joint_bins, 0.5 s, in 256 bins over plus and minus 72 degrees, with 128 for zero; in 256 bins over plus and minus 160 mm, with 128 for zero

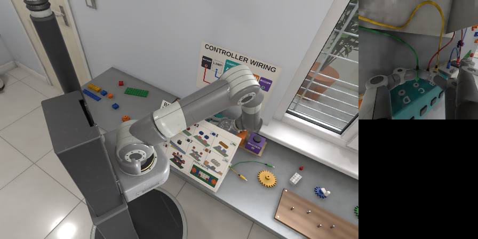R joints 21 54 18 100 5 60 -156, 532 94 44, -27 55 -79, -35 71 61, 3, tips 0 -16 158, 30 108 170, 0 10 161, -30 97 176. Torso joints 731. Base. Camera -70 -451 992, 39 56 -73, 85 -52 5

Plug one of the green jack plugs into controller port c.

127 129 128 126 128 129 129 0 128 128 128 128 128 128 128 128 128 128 128 128 128 128 128 128
